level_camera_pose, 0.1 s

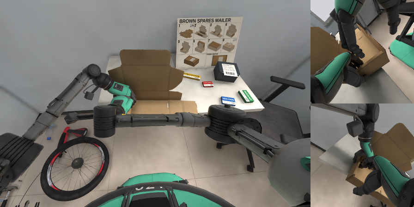R -137 435 266, 0 99 13, -3 -13 99, 80, tips 15 -1 124, 21 94 125, 4 94 125, -12 95 121, -28 96 107. L -147 500 358, 0 100 0, -100 0 6, 23, tips 15 -30 123, 21 -68 125, 4 -68 125, -12 -68 121, -27 -68 110. Base. Head -5 48. Camera 535, 1 80 60, 100 -1 0
R466609317500599513497487599080t500500500i500500500m500500500r500500500l500500500 L463625339500600500400500506023t500500500i500500500m500500500r500500500l500500500 B500500500 E500500

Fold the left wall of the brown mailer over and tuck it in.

Rl500500501 L464625339500600500400500506006t501490498i500510498m500503500l500503500
